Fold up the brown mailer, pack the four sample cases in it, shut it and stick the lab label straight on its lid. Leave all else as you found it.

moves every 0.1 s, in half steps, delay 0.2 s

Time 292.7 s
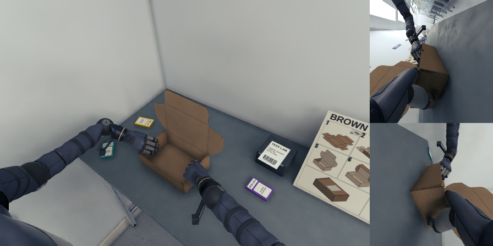C544 R497693379522576562419478555011t514536623i521562624m505563625r488565621l473568610e547638272 L448695414556577530431524569004t514460622i522442623m505441624r488439622l472435610e366648354

R493424486499516512500i500515500r500511500l500511499e513490483
R492430483495524517500i500507500l500506499
R493436486494528521500
R495442488496532524500m499501500
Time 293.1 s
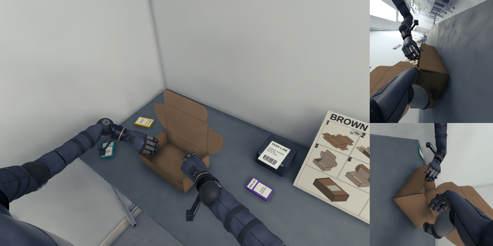C544 R496678375523577559428473564045t514518624i521578625m505577625r488578621l473580609e549636268 L448695414557577529432524569004t514460622i522442623m505441624r488439622l472436610e366648354

R499442496496532524500
R501442504496532524500
R502440515494530523500
R505440522494530523500
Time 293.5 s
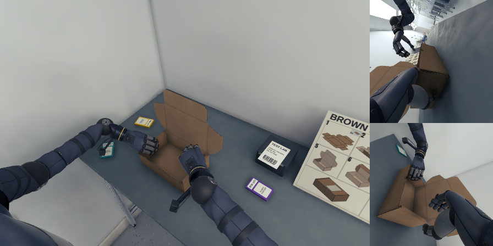C544 R495665373522583551450464579046t515516624i521577625m504578625r488578621l473580609e547640267 L448695414557577529432524569004t514460622i522442623m505441624r488439622l472436610e366648354

R507440527494532521500
R509440527496532522500
R509440527496532524500e481496547
R510440525494530523500
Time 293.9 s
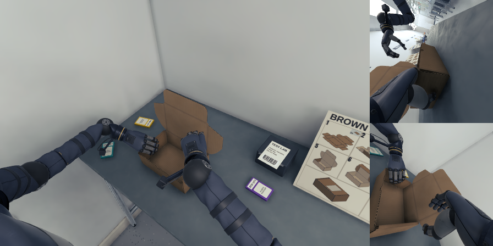C544 R496652377518588544476461589046t515516624i521577625m504578625r488578621l473580609e542642275 L448695414557577529432524569004t514460622i522442623m505441624r488439622l472436610e366648354

R509440527494530521500
R509442529494532523500
R510444532496532524500
R514448535496532522500
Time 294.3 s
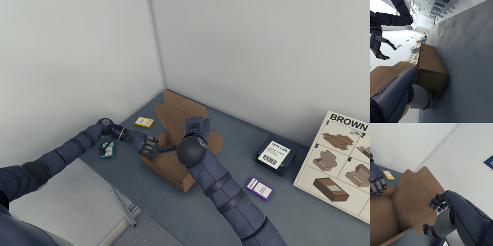C544 R498639382511592537504463593046t515516624i521577625m504578625r488578621l473580609e538640286 L448695414557577529432524569004t514460622i522442623m505441624r488439622l472436610e366648354

R516450540494530521500
R519454544494530523500
R521458547496532524500e475466553
R520462549496532524500e491452549
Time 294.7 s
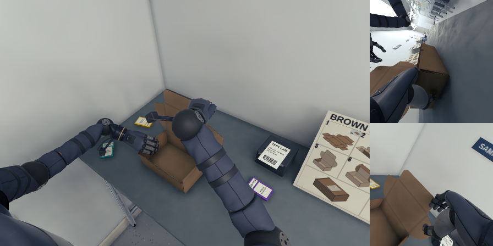C544 R501627389503595532531469590046t515516624i521577625m504578625r488578621l473580609e532635298 L448695414557577529432524569004t514460622i522442623m505441624r488439622l472436610e366648354

R522468551494532521500e502440546
R522488551494530521500e501448535
R519506546496528522500e489472526
R513512530498518514500
